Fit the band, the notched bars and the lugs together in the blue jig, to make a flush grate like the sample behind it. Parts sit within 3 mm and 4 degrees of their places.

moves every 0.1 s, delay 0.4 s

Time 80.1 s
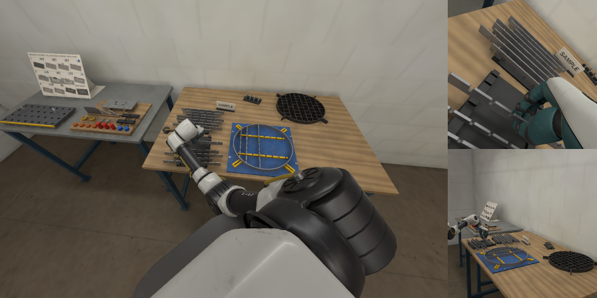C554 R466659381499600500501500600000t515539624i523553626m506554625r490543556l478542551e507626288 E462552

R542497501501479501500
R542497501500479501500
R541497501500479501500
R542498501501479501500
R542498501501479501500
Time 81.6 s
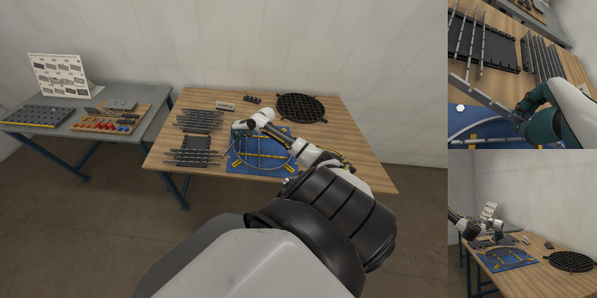C554 R526658384496600501412496547000t515539624i523553625m506554625r490543556l478542551e589598304 E462552

R520499500500489501500
R510504499500494500500
R503508498
R500510498
R499507498
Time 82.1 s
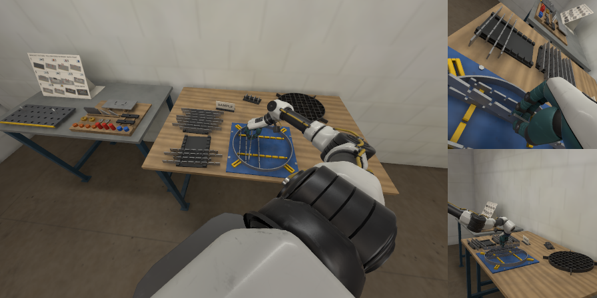C554 R544658386494600501402494518000t515539624i523553625m506554625r490543556l478542551e590590309 E462552

hold
hold
R499498499
hold
hold
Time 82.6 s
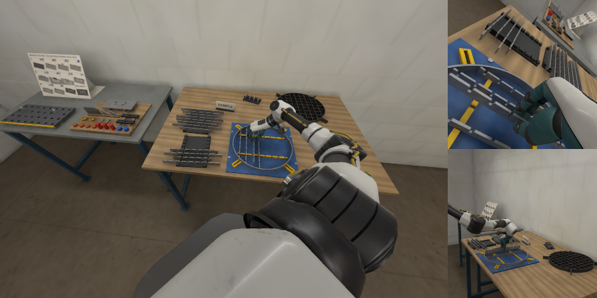C554 R546663386494600500401494515000t515539624i523553625m506554625r490543556l478542551e587594309 E462552

hold
R499499498501499499500
R498501498
R498502498502499498500
R498502499
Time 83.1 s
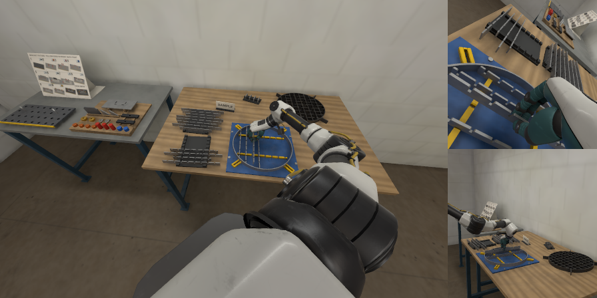C554 R546663386494600500401494515000t515539624i523553625m506554625r490543556l478542551e587595309 E462552

R499501499
R499501499501500499500
R499502499
R499505498
R499506498
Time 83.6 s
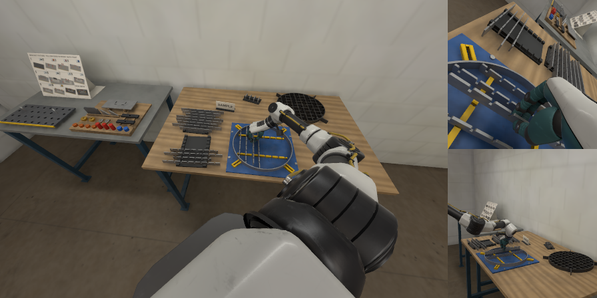C554 R545665386496600502401496514000t515539624i523553625m506554625r490543556l478542551e586596309 E462552

R499506498
R499506499
R500505499
R499505499
R499503499
